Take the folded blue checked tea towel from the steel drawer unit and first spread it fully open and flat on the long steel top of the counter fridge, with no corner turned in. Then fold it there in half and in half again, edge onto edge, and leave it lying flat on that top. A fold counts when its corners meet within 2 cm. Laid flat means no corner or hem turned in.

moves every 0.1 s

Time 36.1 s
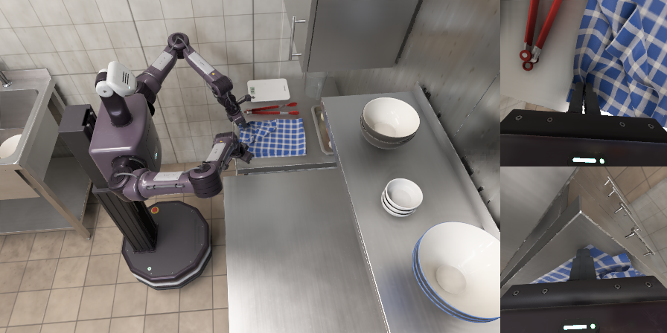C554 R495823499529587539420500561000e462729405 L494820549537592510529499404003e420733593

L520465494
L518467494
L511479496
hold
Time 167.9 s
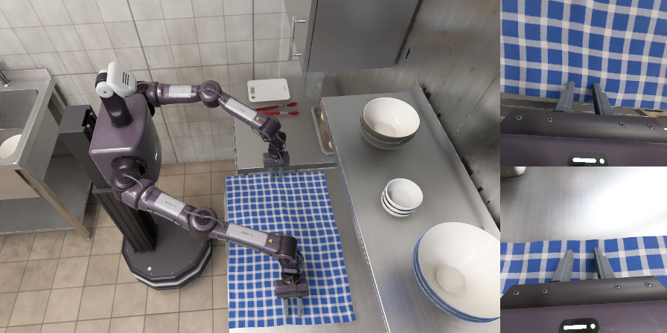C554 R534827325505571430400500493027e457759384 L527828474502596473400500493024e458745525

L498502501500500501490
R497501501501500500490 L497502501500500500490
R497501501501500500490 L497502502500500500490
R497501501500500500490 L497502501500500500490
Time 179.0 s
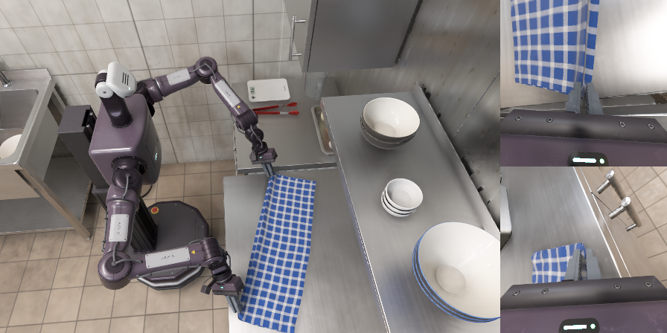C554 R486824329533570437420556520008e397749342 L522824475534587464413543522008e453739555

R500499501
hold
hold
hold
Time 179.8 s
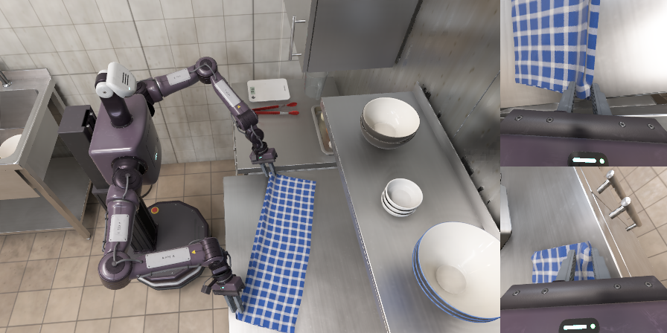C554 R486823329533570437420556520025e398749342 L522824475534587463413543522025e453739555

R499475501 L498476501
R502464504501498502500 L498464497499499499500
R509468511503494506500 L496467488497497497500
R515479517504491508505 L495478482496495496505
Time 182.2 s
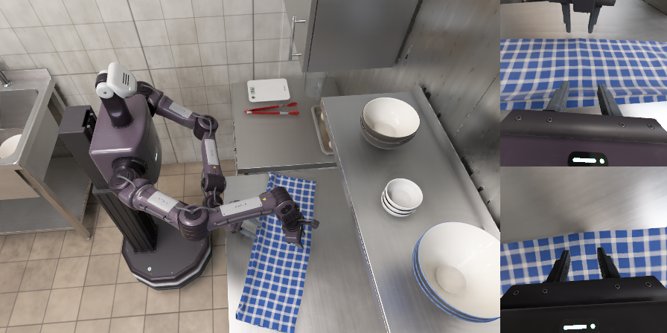C554 R547816391533594492476500403044e453741376 L505815401579553470465500406046e450775505

R498498501
R499500500 L500501501
R498508501 L502508500500501500500
R497517502 L503514499500502501500
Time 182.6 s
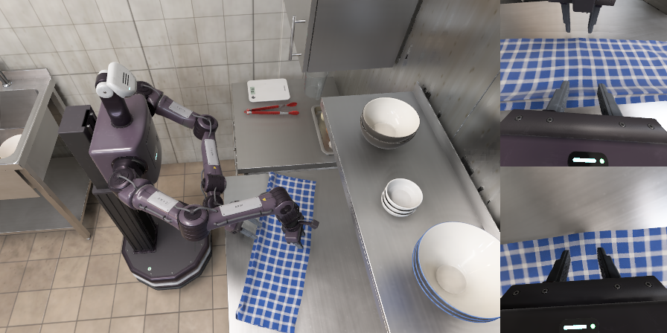C554 R547817391533594492475500403044e453742376 L506817401579553470464500407046e450774505

R497519501 L503516499500502500500
R497517501 L502516500
R498512502 L501512501500501500500
R498510502 L500510501
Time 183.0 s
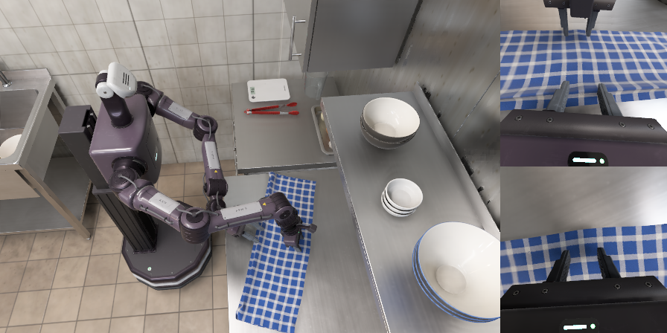C554 R547825391533594492475500403044e454745376 L507824400578553468462500407046e449775504

R498508501 L499509502
R498507500 L498508501
R499504500 L499504501
hold
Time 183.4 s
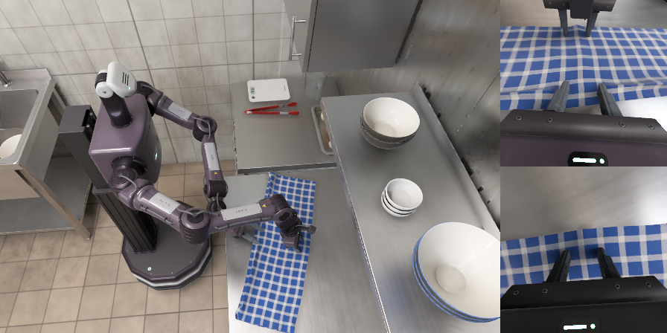C554 R547828391534594492475500403044e454747376 L507826401579553468462500407046e449775504

hold
R498503501
L499503501501500500495
hold
hold
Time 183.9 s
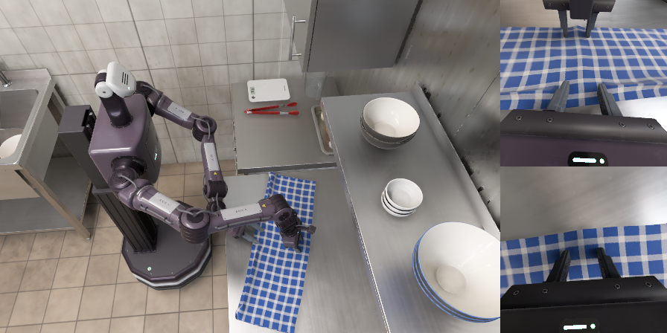C554 R547828392534594492475500403044e454747376 L507826400579552468462500407046e449775504

hold
hold
hold
R499503500500500501495 L499503501501500501495
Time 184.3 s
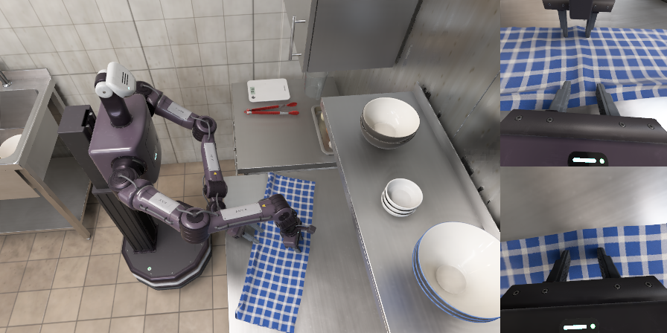C554 R547828391534594492475500403044e454747376 L507826400579552468462500407036e449775504

hold
hold
hold
R498503501
hold
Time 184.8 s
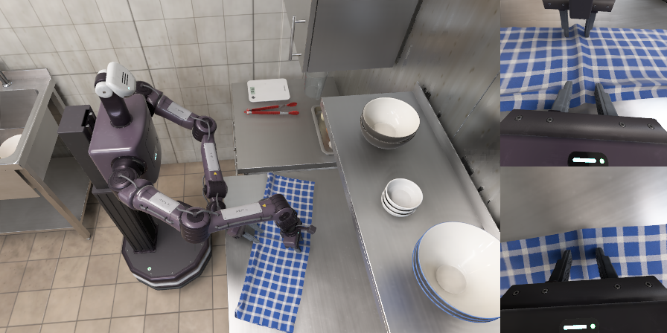C554 R547828391533594492475500403039e454747376 L507826400579552468462500407036e449775504

R499503501500500500496 L499503502500500501495
hold
hold
L499503501
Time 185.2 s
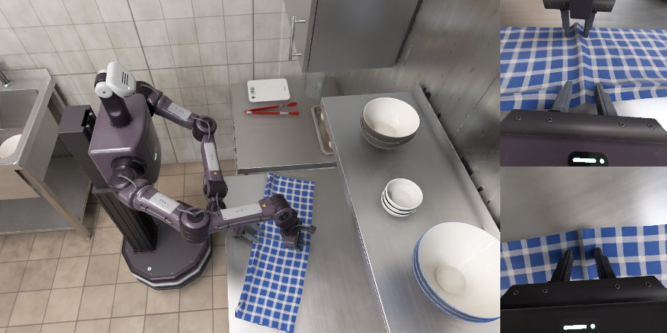C554 R547828392533594492475500403035e454747376 L507826400579552467462500407035e449775504

hold
hold
R498503500500500500495 L499503501501501501495
hold
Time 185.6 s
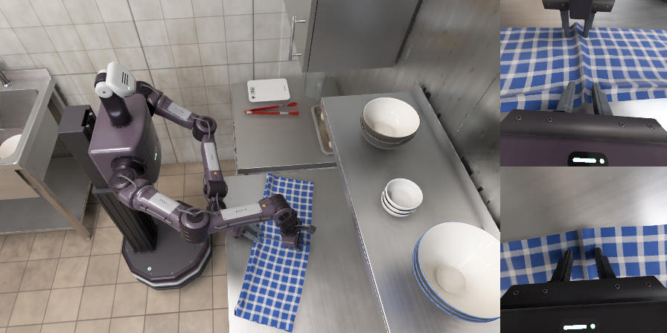C554 R547828392534594492475500403035e454747376 L507826400579552467462500408027e449775504

hold
hold
R499503500500500501496 L499503502501500501495
hold
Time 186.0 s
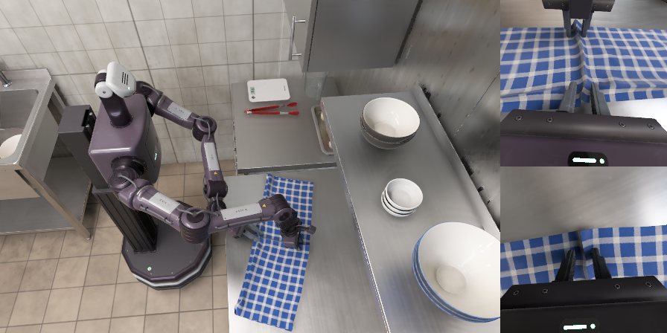C554 R547828391533594492475500403026e454747376 L507826400579553467462500408022e449775504

hold
R499503501500500500495 L499503501501500501495
hold
hold
hold
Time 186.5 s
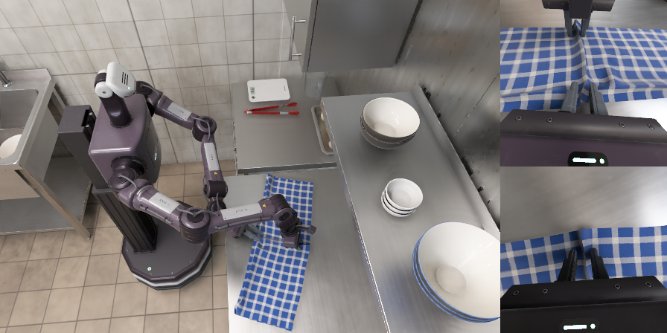C554 R547828391533594492475500403021e454747376 L507826400578553468462500408018e449775504

R499503500500500500495 L499503502500500500495
hold
hold
L500503501501500501500
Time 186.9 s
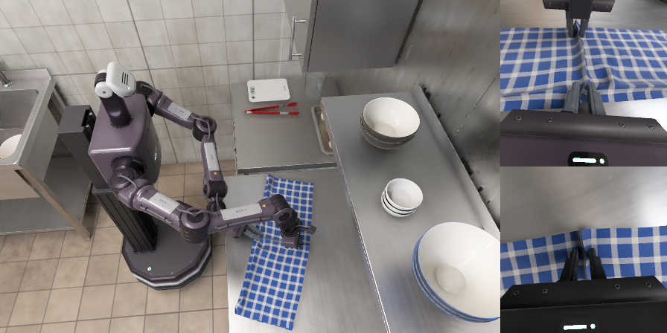C554 R547828391533594492475501403017e454747376 L507826400579552467462500408013e449775504

R498503501499500500496 L500503501501500501493
L499503502501500501493
hold
R499503500
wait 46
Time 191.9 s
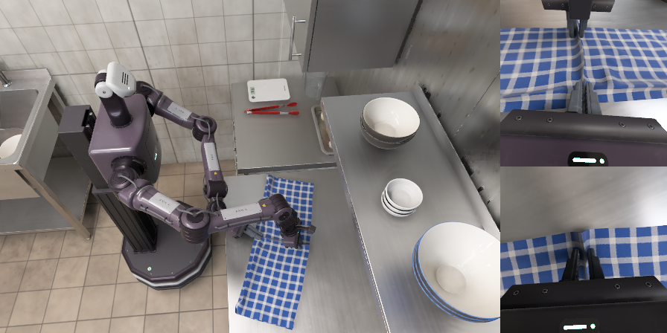C554 R546828392534594491475500403013e454747376 L508826400579552467462500408005e449775504

R499503500500500501493
R499503500500500501493
R499503500500500500493
hold
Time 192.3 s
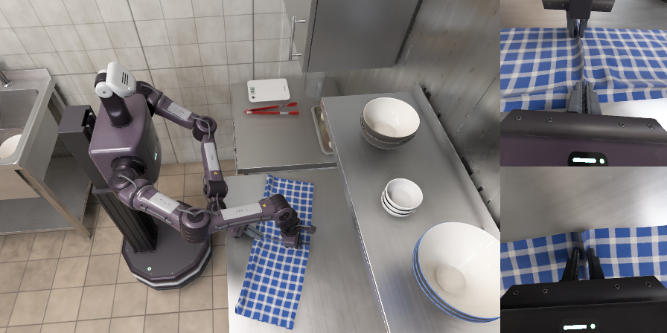C554 R547828391533594492475500403009e454747376 L508826400579552467462500408005e449775504

hold
hold
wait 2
R499503501500500500490
hold
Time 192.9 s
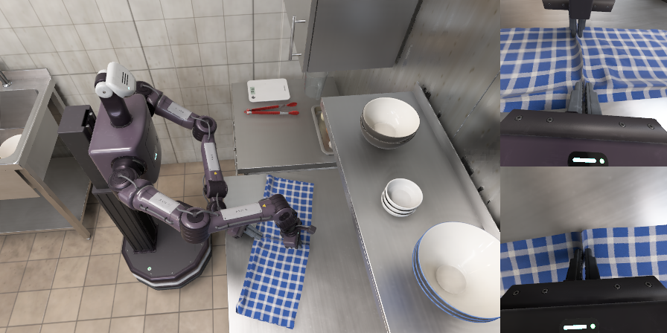C554 R547828391533594492475500403004e454747376 L508826400579552467462500408005e449775504

hold
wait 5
R501485502503500499500 L501485504499501502500
R503467503507501499500e497487497 L503468507497501503500
R504456504508502498500e496483497 L504458509496501503500e506497515
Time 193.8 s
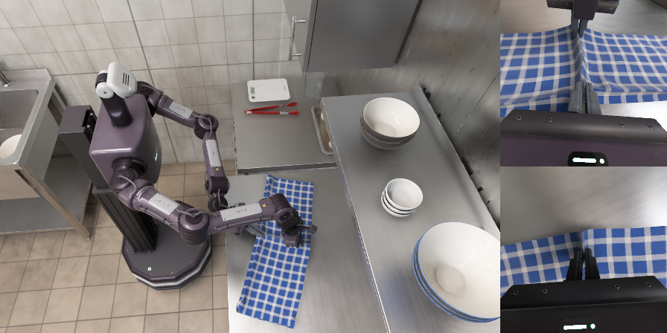C554 R548822392534594496475505403004e453744375 L509820402577553466461497408004e451774507

R502455505508502497500e496485497 L503456509497502502500
R503455505510503496500 L505456510497504501500
R505455505511504496500 L508456511497505500500
R507457506512505496500 L510457513498505500500
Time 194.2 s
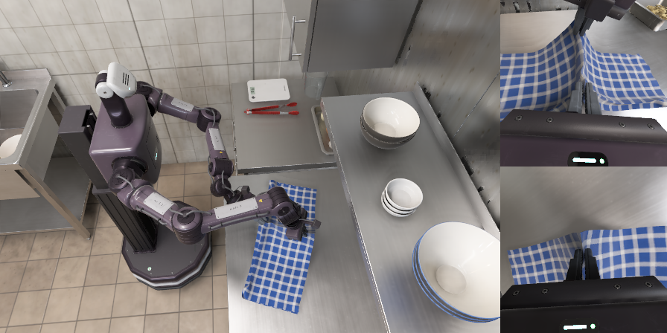C554 R550802394539592508471521407004e450738372 L512801406574553459456492411004e453772515

R507456508513506495500 L511456515499506500500
R507455509513507494500 L511455517500507500500
R508455509513508494500 L512454518501507499500
R508456510513508494500 L514456520502508499500
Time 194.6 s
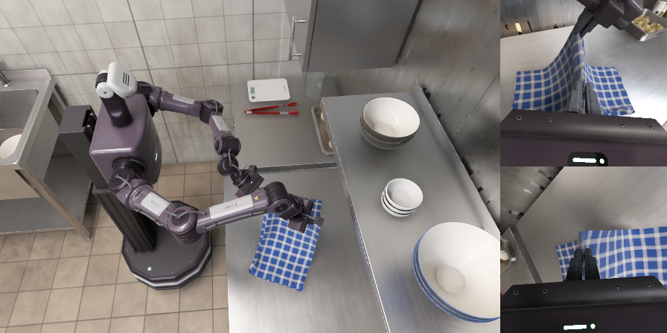C554 R554782397548585521464541416004e448734370 L517781413570552452447492415004e456766521

R509457511512508494500 L515458522504508498500
R509459512511508493500 L516459523506508497500
R510460514511509493500 L516459524507509497500e504476507
R510461515510510494500 L517461526507510496500
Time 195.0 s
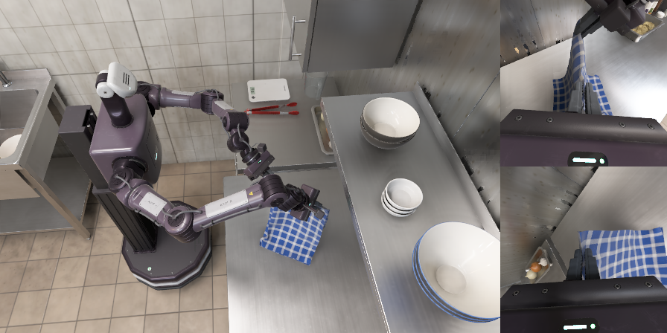C554 R559764402559576529458559430004e447732370 L525763422565554447436501423004e458755526

R510464517509509494500 L518464527508510495500
R511468518508509494500 L520468529508510494500
R512472519507510494500 L520472529507510494500
R513478521506510495500 L521478531507509494500
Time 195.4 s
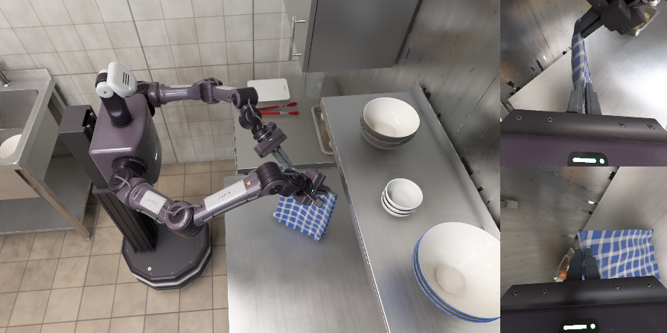C554 R564750409569567528455570445004e449729373 L534749435561555444426516435004e458745531

R513484523506509496500 L522483531508509493500
R514489524504509496500 L523489533508509492500
R514493525503508496500 L523494534507509491500
R514496526503508496500 L523497534507508490500
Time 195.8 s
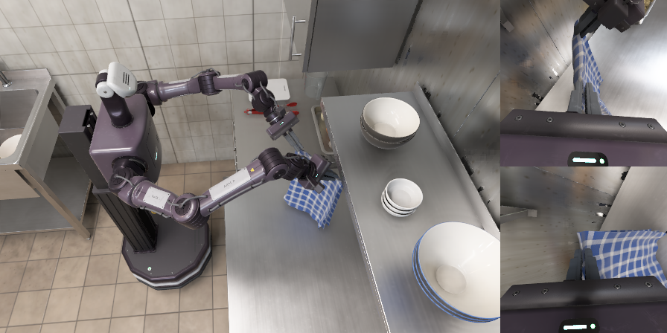C554 R571745418575561523452576455004e453729380 L544744447560555442421530447004e457739537

R514498526503509497500 L523498535508508490500
R514498526503509497500 L523498534508508490500
R513498525502508496500 L521498532507508490500
R507498515 L512499520504505493500
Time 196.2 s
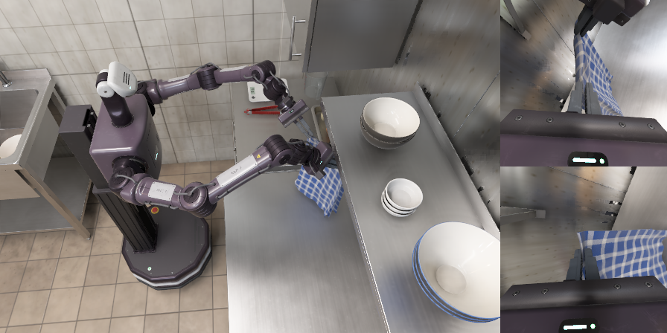C554 R579744431581556515451580466004e458728389 L556743463560553440421550464004e456736541

R500498505501501499500 L502498507
R497498499 L497499499501500500500
hold
hold
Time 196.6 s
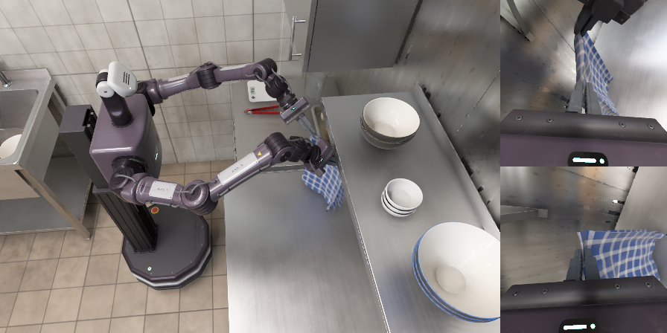C554 R579744432582555515451581467004e458729390 L557743465561553440422552466004e456735541

L498500502
hold
R498499502
R497500502
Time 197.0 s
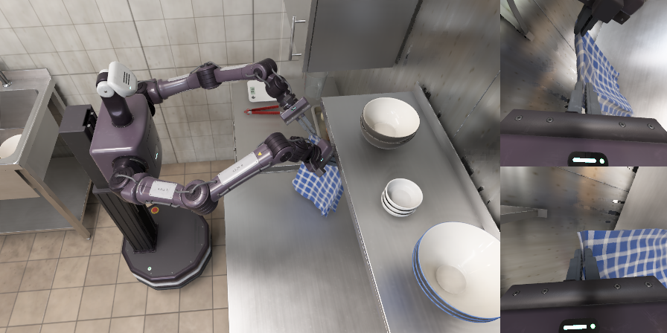C554 R579744432582556515451581467004e458729390 L557743465561553441422552466004e456735541

hold
R498499501
hold
hold
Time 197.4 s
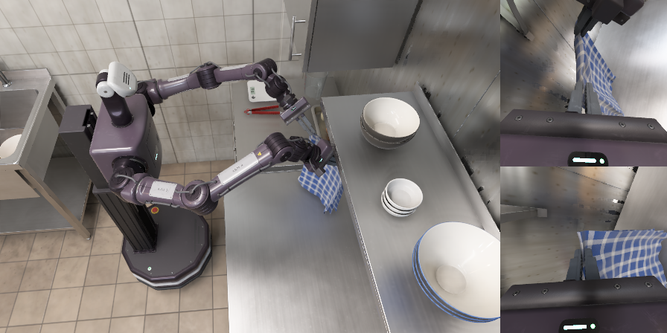C554 R579744432582555515451581467004e458729390 L557743465561553441422552466004e456735541

hold
R498499501
hold
hold
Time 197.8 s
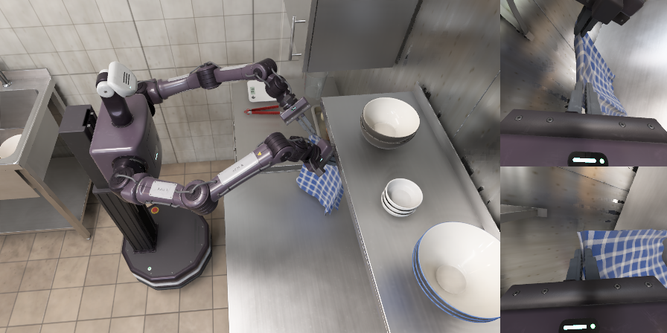C554 R579744432582555515451581467004e458729390 L557743465561553441422552466004e456735541

hold
hold
hold
hold
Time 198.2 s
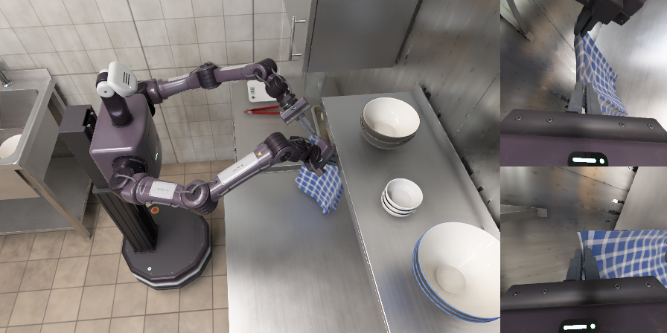C554 R579744432582555515451581467004e458729390 L557743465561553441422552466004e456735541

hold
hold
hold
hold
